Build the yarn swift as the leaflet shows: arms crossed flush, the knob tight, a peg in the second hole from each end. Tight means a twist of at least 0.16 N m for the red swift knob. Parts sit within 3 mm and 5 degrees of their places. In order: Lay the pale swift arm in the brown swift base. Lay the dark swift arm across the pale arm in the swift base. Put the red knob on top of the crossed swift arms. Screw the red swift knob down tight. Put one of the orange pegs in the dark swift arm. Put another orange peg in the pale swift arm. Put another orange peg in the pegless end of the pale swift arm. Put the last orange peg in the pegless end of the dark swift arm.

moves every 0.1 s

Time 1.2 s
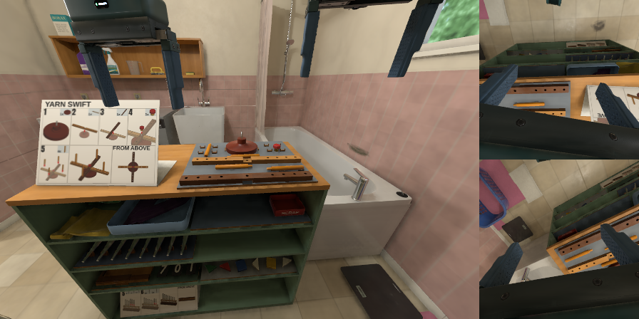C527 R540498316500600500402500519110e575479259 L462509318500600500402500519110e410480270 E511527

hold
R500498500 L500498500
R500494500e500494500 L500494500e500494500
R500489500e501488500 L500489500e500488500
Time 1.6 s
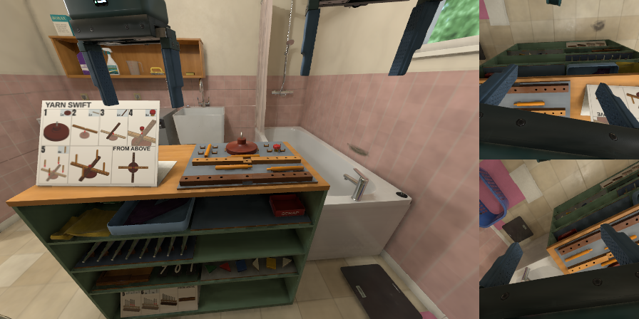C527 R540498316500600500402500519110e575480259 L462509318500600500402500519110e410481270 E511527

R500483500e501481500 L500483500e499482500
R500478500e499479500 L500478500e500479500
R500473500e496477501 L500473500e502477500
R500473500e496477500 L500473500e502477500
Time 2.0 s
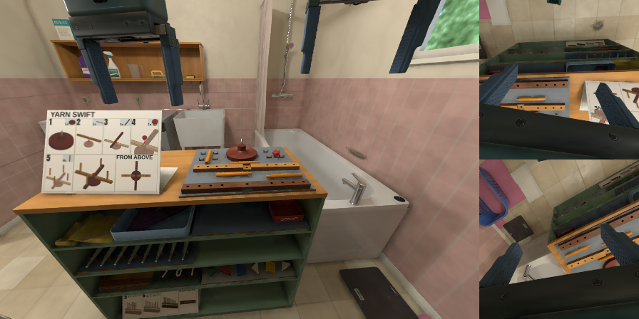C527 R540497316500600500402500519110e574480260 L462508318500600500402500519110e411481270 E511527

R500477500e499478500 L500477500e501478500
R500479500e500478500 L500479500e500478500
R500479500e500478500 L500479500e500478500
R500478500e499478499 L500478500e500478500
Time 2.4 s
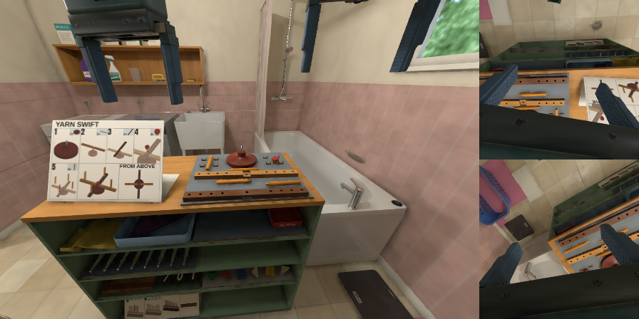C527 R540497316500600500402500519110e574480259 L462507318500600500402500519110e411481270 E511527

R500477500e498477499 L500478500e500478500
R500479500e501479501 L500479500e500478500
R500480500e502479501 L500480500e500479500
R500479500e501479500 L500479500e500478500
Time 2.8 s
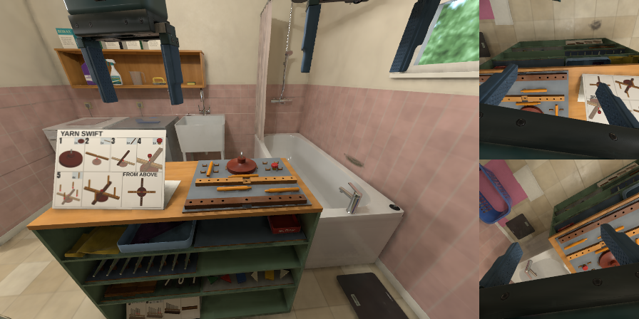C527 R540497316500600500402500519110e574480260 L462508318500600500402500519110e411481269 E511527

R500478500e500478500 L500479500e500479500
R500478500e500478500 L500478500e500479500
R500479500e500478500 L500478500e500478500
R500479500e500478500 L500478500e500478500
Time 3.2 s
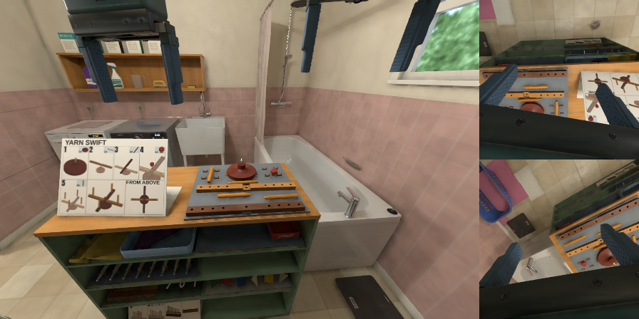C527 R540497316500600500402500519110e573479259 L462507318500600500402500519110e411480270 E511527

R500479500e501479500 L500479500e500479500
R500480500e502480501 L500480500e499479500
R500484500e504480500 L500484500e498480500
R500490500e504484499 L500490500e497485500
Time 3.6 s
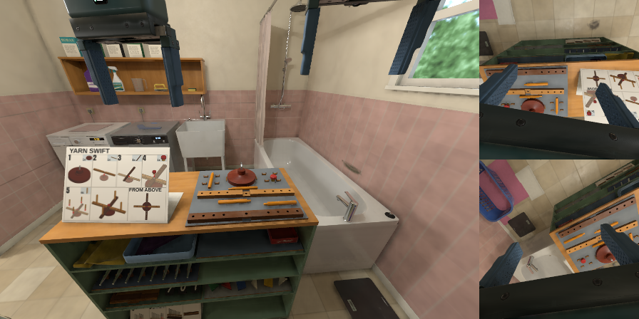C527 R540498316500600500402500519110e574480260 L462509318500600500402500519110e411481270 E511527

R500495500
hold
hold
hold
hold
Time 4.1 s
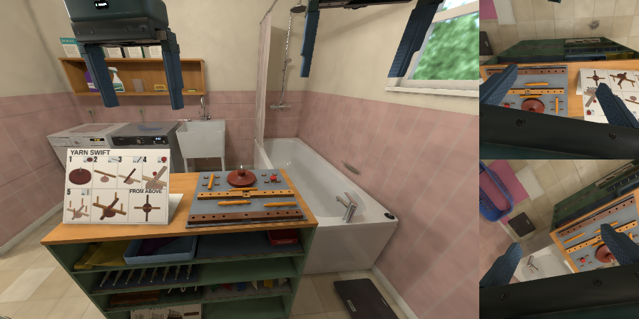C527 R540498316500600500402500519110e575479259 L462509318500600500402500519110e410480270 E511527

B502501503
L500499500 B509502513
R500500501 B518505527
B528508541
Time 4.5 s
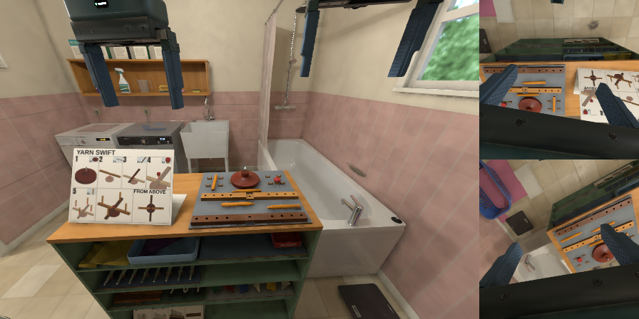C527 R540498316500600501402500519110e574479262 L462509318500600500402500519110e409480270 E511527

B537512553
B543515564
B548517571
B551517576
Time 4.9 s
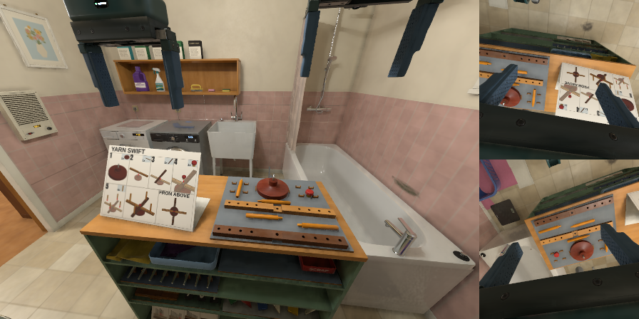C527 R540498316500600500402500519110e575479259 L462509318500600500402500519110e410480270 E511527

B553518578
B551518577
B548517573
B544515567
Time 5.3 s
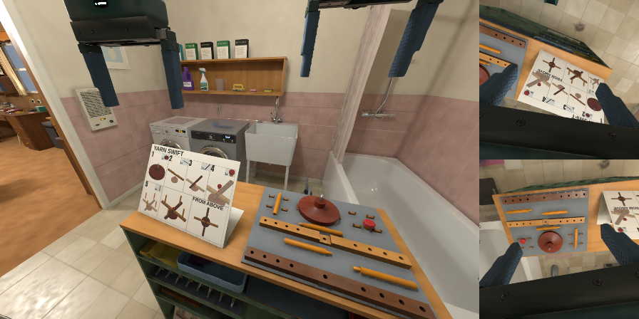C527 R540499316500600500402500519110e573479264 L462509318500600500402500519110e409480269 E511527

B538513557
B531510547
B522507534
B513503519
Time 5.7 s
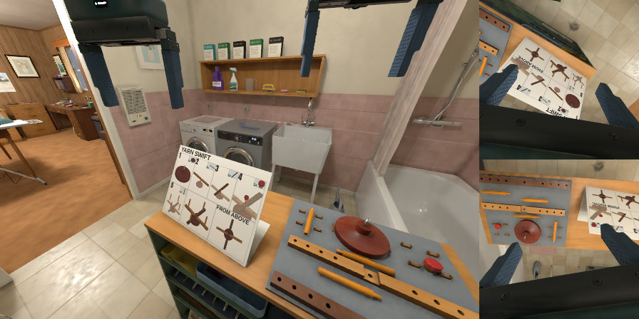C527 R540499316500600500402500519110e575479259 L462509318501600500402501519110e410480269 E511527

hold
hold
hold
hold
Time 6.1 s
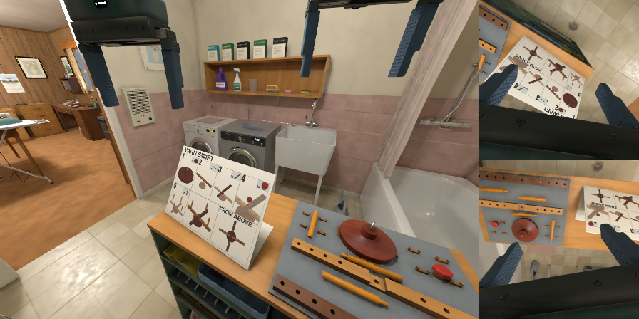C527 R540498316500600500402500519110e575479260 L462509318500600500402500519110e410480270 E511527

hold
hold
hold
hold
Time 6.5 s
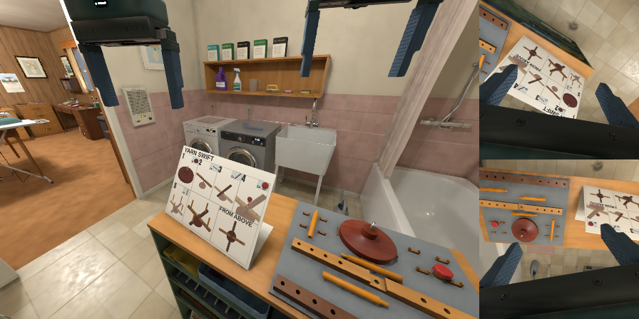C527 R540498316500600500402500519110e575479259 L462509318500600500402500519110e410480270 E511527

hold
E499501
E484507
E455518
E421532
E392544
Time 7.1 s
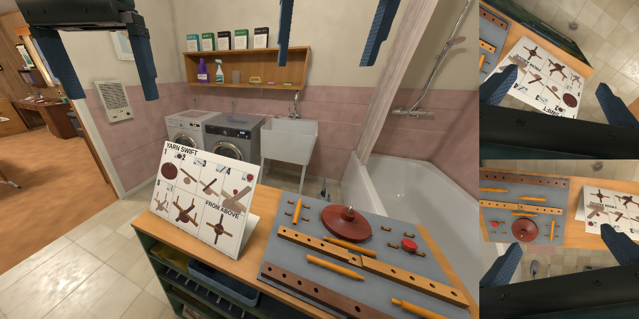C529 R532498319500600500401500510110e571478266 L454508314500600500401500510110e407479261 E506529

E379549
E385547
E410537
hold
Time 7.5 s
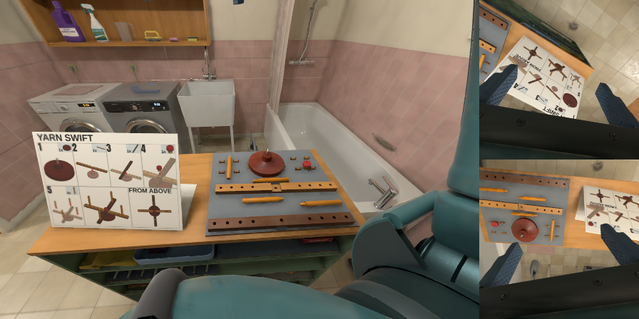C540 R486493325500600500407500463110e546474296 L420504285500600500407500463110e402475216 E478540

hold
hold
hold
hold
hold
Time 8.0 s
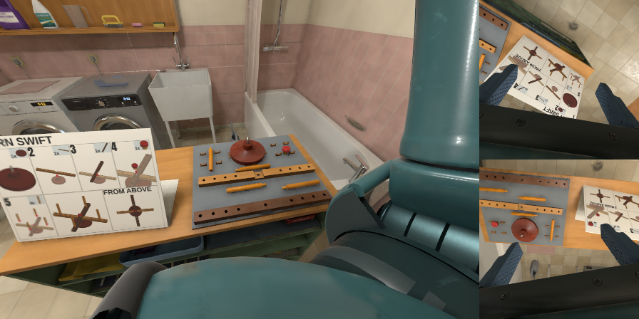C543 R474492323500600500413500451110e536473302 L413503274500600500413500451110e404474204 E471543

hold
R502514501500505500460
R505529503500511500460
R510536506500516500460
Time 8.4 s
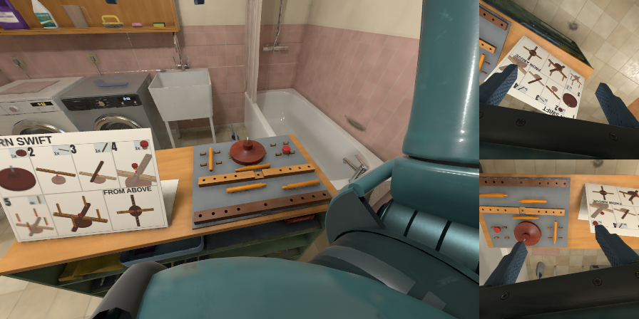C543 R475500324500600500408500460091e540473304 L413503274500600500413500451110e404474204 E471543

R514535508500519500460e526502506
R516533510500521500460e526502504
R518531511500521500465e525503504
R520530513500520500500e525506507
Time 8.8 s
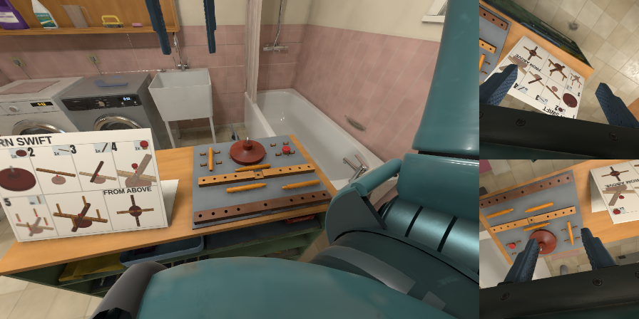C543 R482514328500600501401500489055e551474307 L413503274500600500413500451110e404474204 E471543

R521529513500520500500e525511512
R522529513500520500500e525515514
R523530514500520500500e526518515
R524530515500520500500e526519514
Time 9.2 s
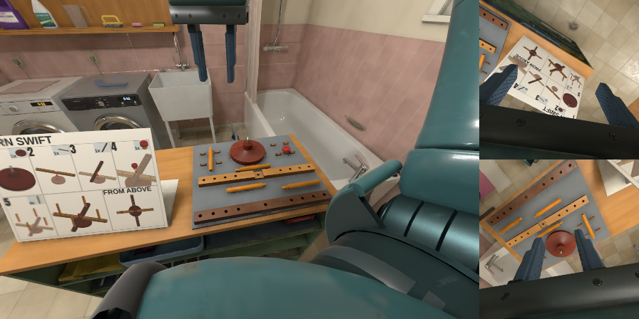C543 R490524333500600501401500514043e561480312 L413503274500600500413500451110e404474204 E471543

R524529515500520500500e526520514
R525529515500521500500e525521513
R525530516500521500500e525524513
R524531516500520500500
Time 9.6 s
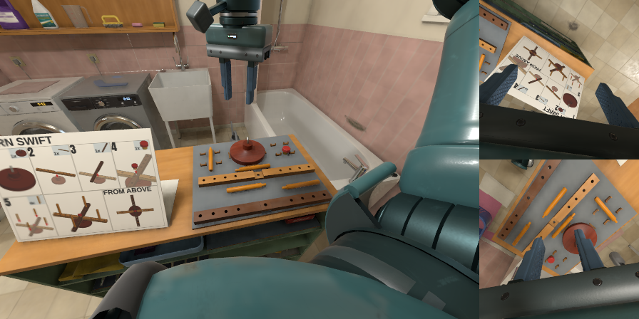C543 R501539340500600500411500546043e572489318 L413503274500600500413500451110e404474204 E471543

R524532515500520500500e522523508
R524533515500520500500e522525508
R524535515500521500500e522525507
R523535515500520500500e520526506
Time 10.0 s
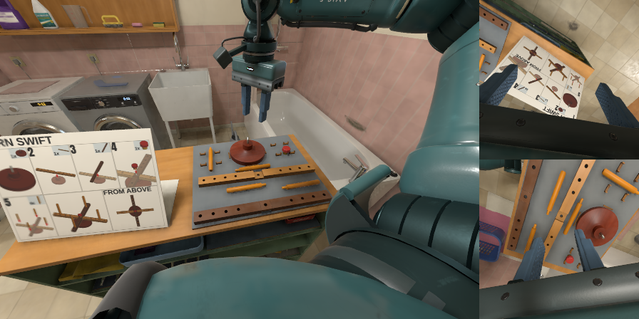C543 R510551346500600500426500567043e581499321 L413503274500600500413500451110e404474204 E471543

R523537514500520500500e519528505
R522541514500520500500e519532505
R521543513500520500500e517530504
R520546512500520500500e515533504
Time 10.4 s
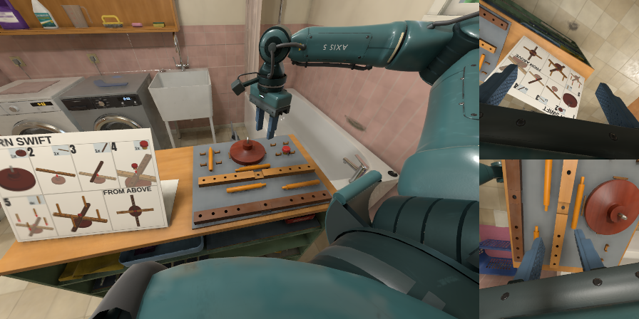C543 R520570352500600500452500588043e589512323 L413503274500600500413500451110e404474204 E471543

R518550510500520500500
R514555508500519500500e511530502
R511556507500516500500
R507557505500513500500
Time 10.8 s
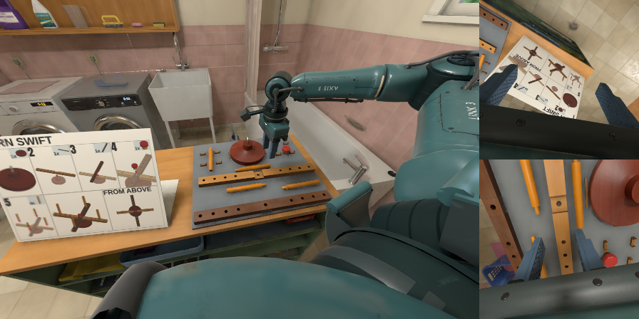C543 R526593355500600499476501597043e593524324 L413503274500600500413500451110e404474204 E471543

R504555503501510500500e497522506
R502548501501506500500
R501538501
R500520501500501500500
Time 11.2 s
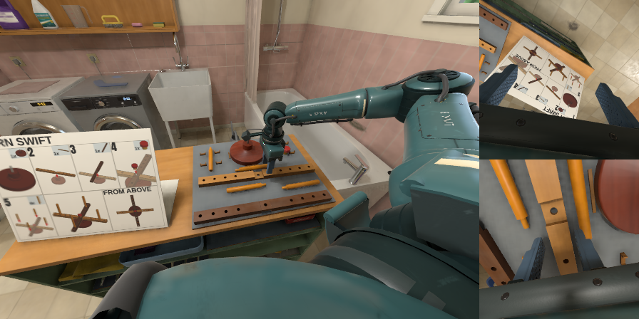C543 R527611356500600500483500599043e591531326 L413503274500600500413500451110e404474204 E471543

hold
R499500500
hold
R500501500
R501506499
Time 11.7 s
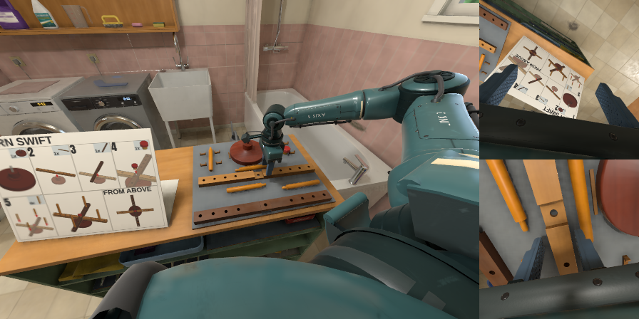C543 R526612356500600500483500599043e591531327 L413503274500600500413500451110e404474204 E471543

R502510498501500500500
R502508498
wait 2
R500500500
hold
R500501500
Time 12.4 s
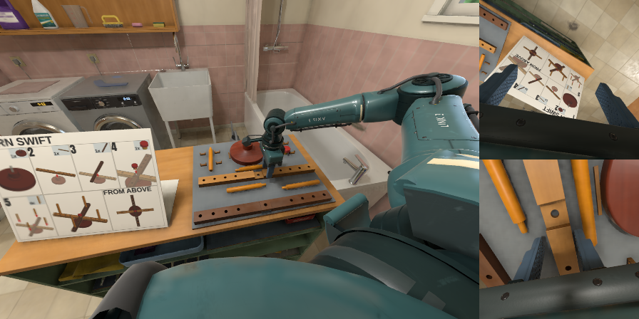C543 R527615355500600501484499599043e591532327 L413503274500600500413500451110e404474204 E471543

R500503500
R500505501499499500500
R500506501
R500506500500500500500
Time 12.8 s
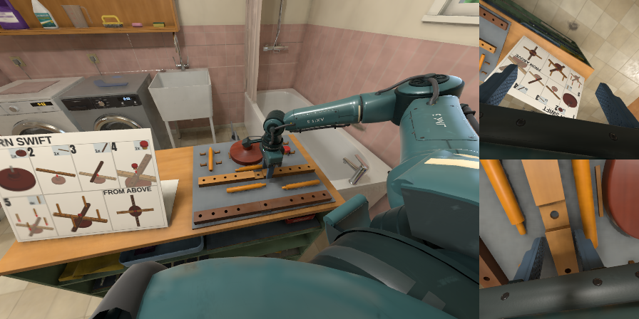C543 R527616355500600500483500599043e590533327 L413503274500600500413500451110e404474204 E471543

R500506500
R500506499
R500506500
R500506500
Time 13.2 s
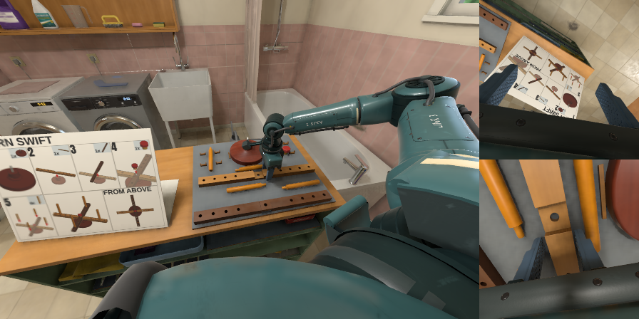C543 R527619355500600500483500599043e590534328 L413503274500600500413500451110e404474204 E471543

R500504500
R500502500
hold
hold
R500500500500500500479
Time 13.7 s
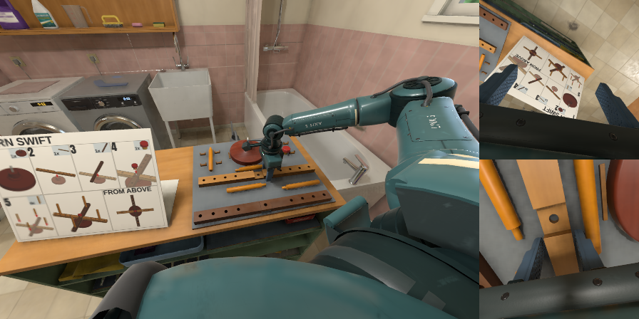C543 R527620355500600500483500599043e590534328 L413503274500600500413500451110e404474204 E471543

hold
hold
hold
hold
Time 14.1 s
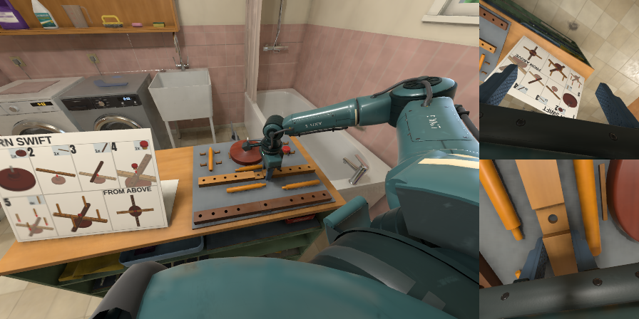C543 R527620355500600500483500599033e590534328 L413503274500600500413500451110e404474204 E471543

R500495499
R500487500
R500479500
R500476500
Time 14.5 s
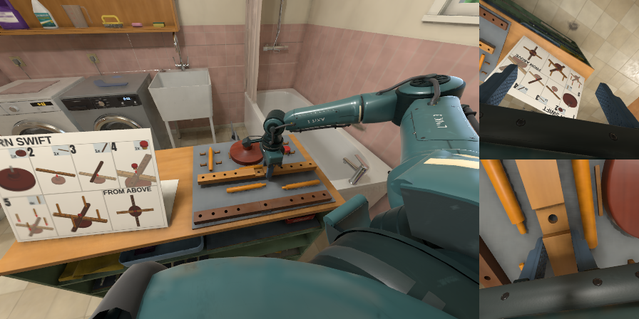C543 R527614355500600500483500599033e591533327 L413503274500600500413500451110e404474204 E471543

R500482500
R500491501
hold
R500499500
hold
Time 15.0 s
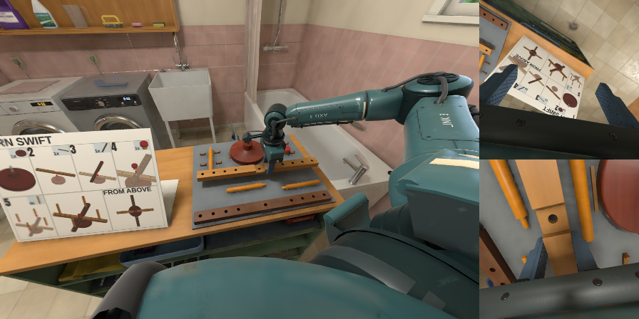C543 R527611355501600500483500599033e592532326 L413503274500600500413500451110e404474204 E471543

R499490500
R498475502500502501500e503492497
R495463511500506501500e499487499
R493461523500512500500e489485505
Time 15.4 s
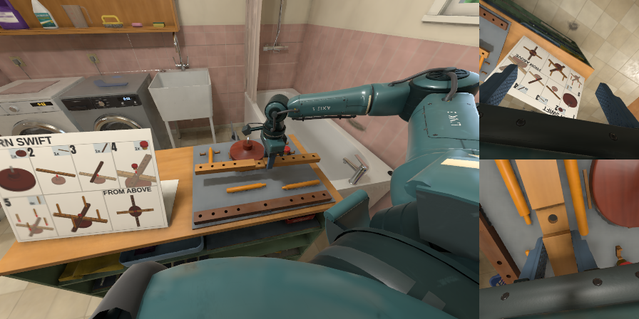C543 R526603357500600500487500599033e592529325 L413503274500600500413500451110e404474204 E471543

R488468535500516500500
R484479544500519500500
R483490548500519501500
R484497548500519501500
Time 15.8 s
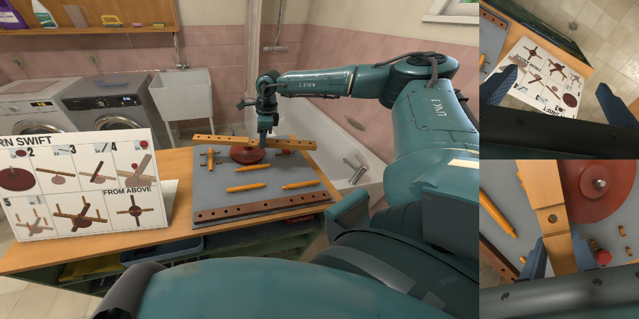C543 R521593374500600500512500599033e581525331 L413503274500600500413500451110e404474204 E471543

R488503539501516500500
R492508527501513500500
R496507514501508500500
R499504505
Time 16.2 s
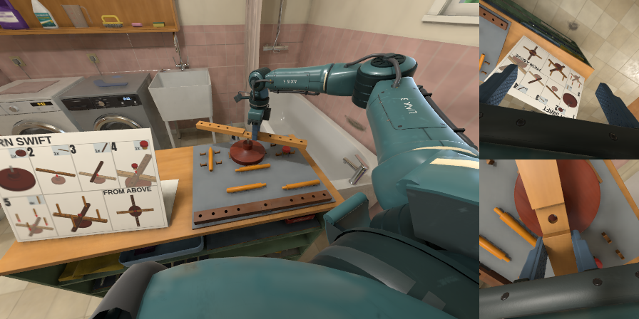C543 R517595386500600500531500595033e571526335 L413503274500600500413500451110e405474204 E471543

hold
R500500500
hold
R500500500
R501501500
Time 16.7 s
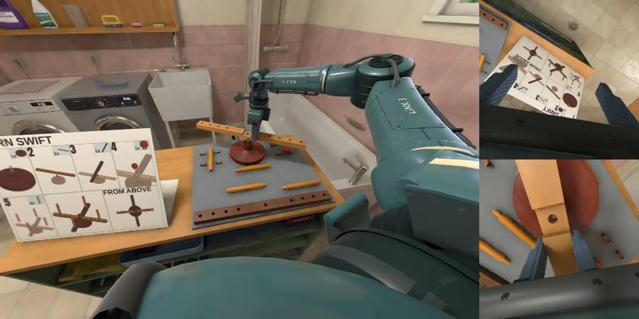C543 R517595386500600500532500595033e571527336 L413503274500600500413500451110e404474204 E471543

R502503500
R502504500
R501504500
R500505500
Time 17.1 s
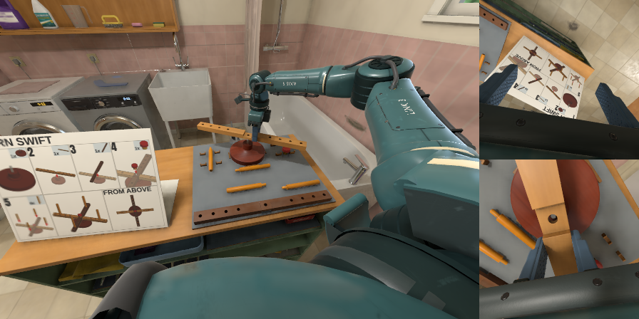C543 R517597386500600500531500595033e571527336 L413503274500600500413500451110e404474204 E471543

R500505500
R500505500
R500505500
R500505500
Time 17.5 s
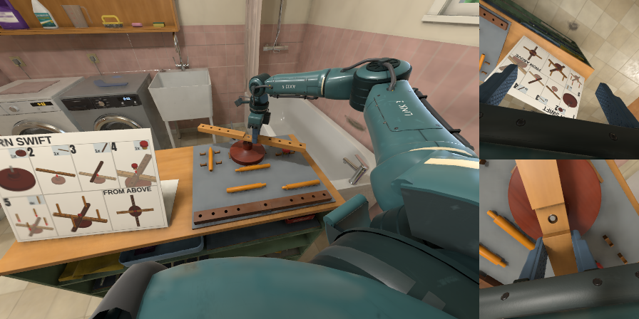C543 R517600386500600500531500595033e571528336 L413503274500600500413500451110e404474204 E471543

R500505500e499499500
R500506500e499500500
R500506500e499500500
R500506500
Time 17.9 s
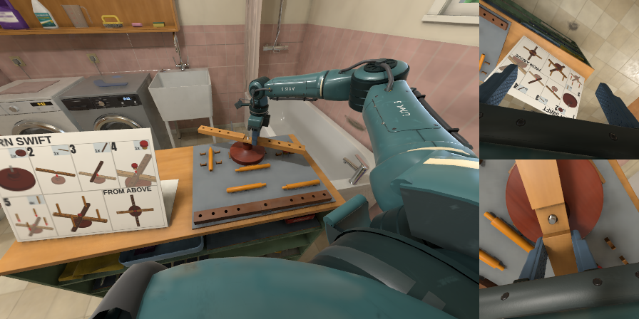C543 R517602386500600500531500595033e570528336 L413503274500600500413500451110e404474204 E471543

R500505500
R500505499
R500505499
R500504500
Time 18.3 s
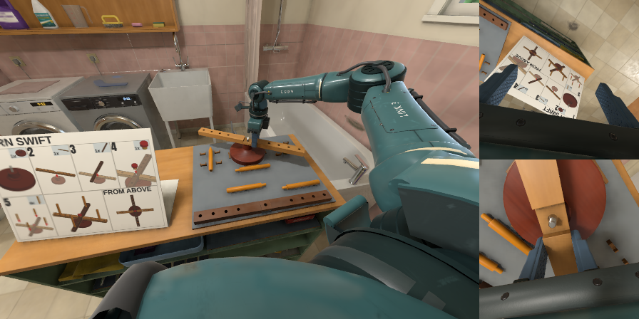C543 R517605386500600500531500595033e570529336 L413503274500600500413500451110e404474204 E471543

hold
hold
hold
R500501500500500500517
hold
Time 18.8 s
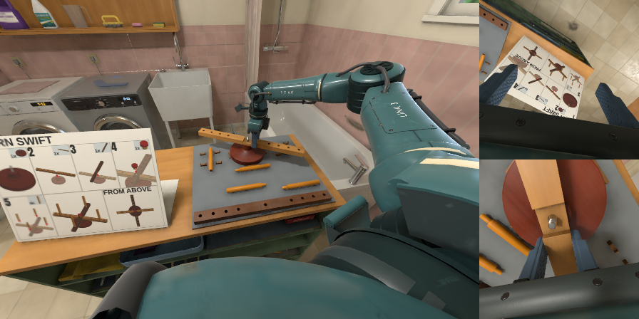C543 R517605386500600500531500595036e570530336 L413503274500600500413500451110e404474204 E471543

hold
hold
R500493500
R500478500
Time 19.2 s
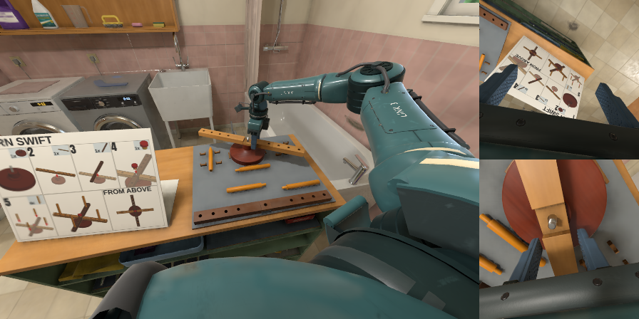C543 R517604386500600500531500595050e570529336 L413503274500600500413500451110e404474204 E471543

R502469491500498500500
R505473474500493500500
R509483458500488500500
R510492449500487500500
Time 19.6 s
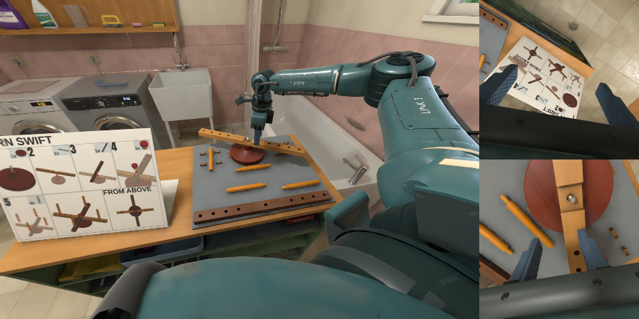C543 R519594377500600501523500597050e579525332 L413503274500600500413500451110e404474204 E471543

R510498445500489500500
R510501443499490500500e531500482
R511503443499490499500
R511505444499490499500
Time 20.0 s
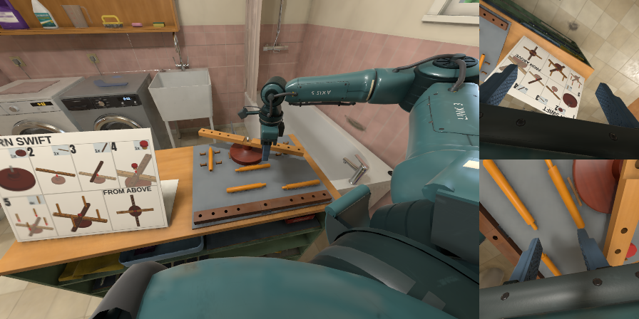C543 R523594354500600501507499600050e592525325 L413503274500600500413500451110e404474204 E471543

R511507444499490500500
R511509444499489500500
R510516446499489500500
R509525452499489499500
